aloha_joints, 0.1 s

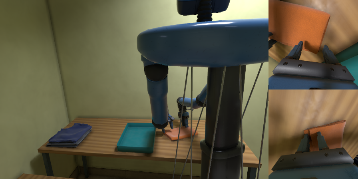R joints 1 32 46 -2 -94 -97, 545 -228 26, -28 -3 -96, -95 -11 28, 30. L joints -27 17 76 9 -86 33, 500 -35 55, 4 -19 -98, -10 98 -19, 70. Torso joints 746. Base. Camera -658 514 746, 94 -23 -25, -26 -96 -7
[-0.469, 0.301, 1.320, 0.151, -1.504, 0.573, 0.74, 0.012, 0.559, 0.804, -0.033, -1.643, -1.690, 0.32, 0.746, 0.000, 0.000, 0.000]

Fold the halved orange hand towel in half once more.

[-0.469, 0.302, 1.318, 0.151, -1.503, 0.573, 0.74, 0.012, 0.575, 0.769, -0.033, -1.624, -1.690, 0.21, 0.746, 0.000, 0.000, 0.000]
